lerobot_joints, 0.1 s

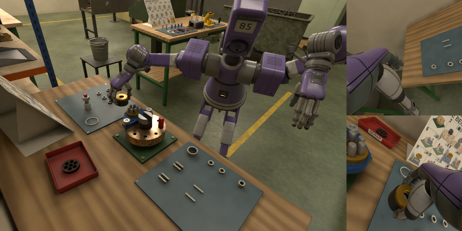R joints 11 77 46 126 61 -94 52, 423 -444 72, 0 0 -100, 85 -53 0, 53, tips 15 12 125, 24 80 126, 6 80 125, -10 41 58. L joints 21 129 42 109 109 -69 44, 487 240 257, 0 0 -100, -100 0 0, 96, tips 15 12 123, 21 -106 124, 4 -106 125, -13 -107 122. Torso joints 319. Base. Camera 1113 24 604, -77 -23 -60, -34 94 8
{"right_j1.pos": 10.8, "right_j2.pos": 77.1, "right_j3.pos": 45.9, "right_j4.pos": 125.6, "right_j5.pos": 61.5, "right_j6.pos": -94.1, "right_j7.pos": 52.3, "right_grip.pos": 55, "right_thumb_x.pos": 15.1, "right_thumb_y.pos": 11.8, "right_thumb_z.pos": 124.5, "right_index_x.pos": 24.1, "right_index_y.pos": 79.8, "right_index_z.pos": 125.7, "right_middle_x.pos": 5.9, "right_middle_y.pos": 80.3, "right_middle_z.pos": 125.3, "right_ring_x.pos": -9.8, "right_ring_y.pos": 40.8, "right_ring_z.pos": 57.9, "left_j1.pos": 20.5, "left_j2.pos": 128.8, "left_j3.pos": 41.6, "left_j4.pos": 108.8, "left_j5.pos": 108.9, "left_j6.pos": -69.1, "left_j7.pos": 43.8, "left_grip.pos": 100, "left_thumb_x.pos": 15.0, "left_thumb_y.pos": 12.0, "left_thumb_z.pos": 123.1, "left_index_x.pos": 21.1, "left_index_y.pos": -105.7, "left_index_z.pos": 124.2, "left_middle_x.pos": 4.0, "left_middle_y.pos": -106.2, "left_middle_z.pos": 125.3, "left_ring_x.pos": -12.6, "left_ring_y.pos": -106.9, "left_ring_z.pos": 121.5, "t1.pos": 319.0, "forward.pos": 0.0, "left.pos": 0.0, "turn_left.pos": 0.0}

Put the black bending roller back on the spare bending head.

{"right_j1.pos": 13.8, "right_j2.pos": 89.2, "right_j3.pos": 44.3, "right_j4.pos": 122.4, "right_j5.pos": 69.7, "right_j6.pos": -93.2, "right_j7.pos": 58.7, "right_grip.pos": 40, "right_thumb_x.pos": 16.8, "right_thumb_y.pos": 34.9, "right_thumb_z.pos": 121.3, "right_index_x.pos": 22.7, "right_index_y.pos": 67.7, "right_index_z.pos": 124.3, "right_middle_x.pos": 5.9, "right_middle_y.pos": 69.3, "right_middle_z.pos": 123.0, "right_ring_x.pos": -9.7, "right_ring_y.pos": 41.5, "right_ring_z.pos": 57.1, "left_j1.pos": 20.6, "left_j2.pos": 128.7, "left_j3.pos": 41.6, "left_j4.pos": 108.8, "left_j5.pos": 108.9, "left_j6.pos": -69.1, "left_j7.pos": 43.7, "left_grip.pos": 100, "left_thumb_x.pos": 15.0, "left_thumb_y.pos": 12.0, "left_thumb_z.pos": 123.1, "left_index_x.pos": 21.1, "left_index_y.pos": -105.7, "left_index_z.pos": 124.2, "left_middle_x.pos": 4.0, "left_middle_y.pos": -106.2, "left_middle_z.pos": 125.3, "left_ring_x.pos": -12.6, "left_ring_y.pos": -106.9, "left_ring_z.pos": 121.5, "t1.pos": 319.1, "forward.pos": 0.0, "left.pos": 0.0, "turn_left.pos": 0.0}
